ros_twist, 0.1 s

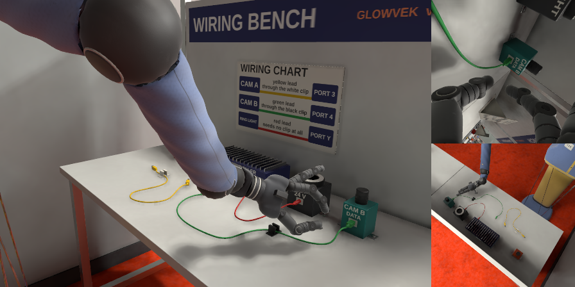R 782 -704 88, 75 -51 -42, 58 20 79, 76, tips 0 -28 177, 15 127 155, -15 15 178. Base. Camera 36 -1150 518, 63 73 -28, 76 -65 1

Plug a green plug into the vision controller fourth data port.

twist: {linear: {x: 0.002, y: -0.004, z: -0.005}, angular: {x: 0.00, y: 0.00, z: 0.00}}
gripper: {position: 0.077}
thumb: {thumb_x: 0.000, thumb_y: 0.000, thumb_z: 0.000}
index: {index_x: 0.000, index_y: 0.000, index_z: 0.000}
middle: {middle_x: 0.000, middle_y: 0.000, middle_z: 0.000}
cmd_vel: {linear: {x: -0.001, y: 0.013}, angular: {z: 0.00}}
